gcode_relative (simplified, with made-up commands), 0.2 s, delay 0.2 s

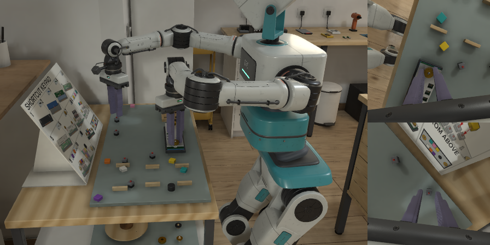R 609 -214 56, 0 0 -100, 65 -76 0, 31. L 387 43 57, 0 0 -100, 87 50 0, 22. Base. Camera 460 1183 653, -8 -90 -42, -100 8 1

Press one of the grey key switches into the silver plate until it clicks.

T2 G91 G1 X0.0 Y0.0 Z0.0 A0.0 B0.0 C0.0 S36.7
